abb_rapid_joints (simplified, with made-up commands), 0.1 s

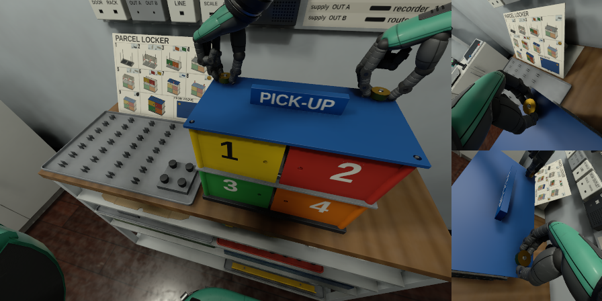R joints 123 54 -101 93 126 -69 -36, 516 -160 287, 0 -1 -100, 31 95 -1, 24, tips 14 24 125, 24 64 125, 6 62 125, -10 40 66, -22 39 59. L joints 144 21 -123 95 100 -97 121, 517 135 289, -1 0 -100, -44 -90 0, 22, tips 17 -27 124, 24 -65 126, 6 -64 125, -10 -40 66, -21 -39 59. Torso joints 230. Base. Head 15 40. Camera 142 23 479, 64 20 -74, 26 -96 -4
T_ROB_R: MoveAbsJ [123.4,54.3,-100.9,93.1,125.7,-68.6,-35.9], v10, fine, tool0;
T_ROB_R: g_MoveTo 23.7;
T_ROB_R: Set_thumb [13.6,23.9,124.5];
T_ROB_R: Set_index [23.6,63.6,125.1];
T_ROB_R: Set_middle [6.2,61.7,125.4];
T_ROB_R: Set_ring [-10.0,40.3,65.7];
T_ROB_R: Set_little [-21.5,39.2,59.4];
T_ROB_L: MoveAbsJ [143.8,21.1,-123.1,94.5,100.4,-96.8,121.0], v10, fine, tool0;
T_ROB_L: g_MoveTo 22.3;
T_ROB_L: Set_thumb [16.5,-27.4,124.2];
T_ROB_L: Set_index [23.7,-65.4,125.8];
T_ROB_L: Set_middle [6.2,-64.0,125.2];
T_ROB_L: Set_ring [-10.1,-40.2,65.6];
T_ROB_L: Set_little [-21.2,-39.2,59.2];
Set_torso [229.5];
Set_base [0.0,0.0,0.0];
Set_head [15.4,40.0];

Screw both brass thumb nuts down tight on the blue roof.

T_ROB_R: MoveAbsJ [131.3,57.9,-107.2,105.3,108.2,-59.7,1.2], v500, fine, tool0;
T_ROB_R: g_MoveTo 5.2;
T_ROB_R: Set_thumb [18.3,57.6,112.5];
T_ROB_R: Set_index [21.6,50.1,120.5];
T_ROB_R: Set_middle [5.3,47.6,117.9];
T_ROB_R: Set_ring [-10.0,40.3,63.2];
T_ROB_R: Set_little [-21.0,39.2,56.9];
T_ROB_L: MoveAbsJ [146.0,31.2,-121.9,105.5,91.6,-84.3,101.4], v500, fine, tool0;
T_ROB_L: g_MoveTo 3.6;
T_ROB_L: Set_thumb [18.0,-56.8,112.7];
T_ROB_L: Set_index [21.6,-49.6,120.1];
T_ROB_L: Set_middle [5.6,-51.1,119.2];
T_ROB_L: Set_ring [-10.1,-40.1,63.0];
T_ROB_L: Set_little [-20.5,-38.8,56.6];
Set_base [0.0,-0.1,0.0];
